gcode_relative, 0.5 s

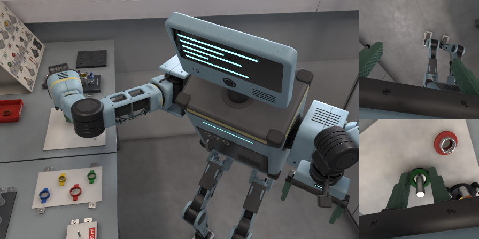R 243 -649 28, 0 0 -100, -92 -40 0, 31. L 319 292 244, 0 0 -100, 0 -100 0, 110. Base. Camera 909 260 951, -65 -38 -66, -53 85 3

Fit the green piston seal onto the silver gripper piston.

T1 G91 G1 X-1.8 Y0.1 Z-1.2 A0.0 B0.0 C0.0 S21.5
